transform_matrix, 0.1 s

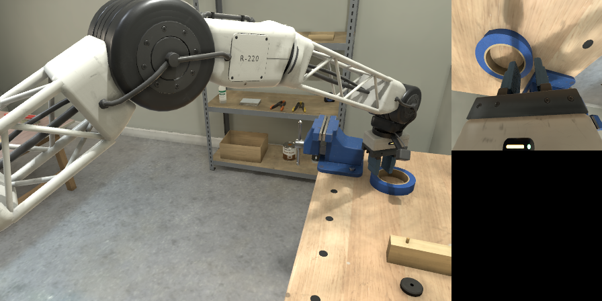R 1094 190 942, 0 0 -100, -97 26 0, 28. Camera 436 -349 1425, 33 82 -47, 91 -40 -6
matrix: -0.260 -0.966 0.003 1.094 -0.966 0.260 0.003 0.190 -0.003 -0.002 -1.000 0.942; gripper: 0.028

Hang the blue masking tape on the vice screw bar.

matrix: -0.260 -0.966 0.003 1.094 -0.966 0.260 0.003 0.190 -0.003 -0.002 -1.000 0.917; gripper: 0.048
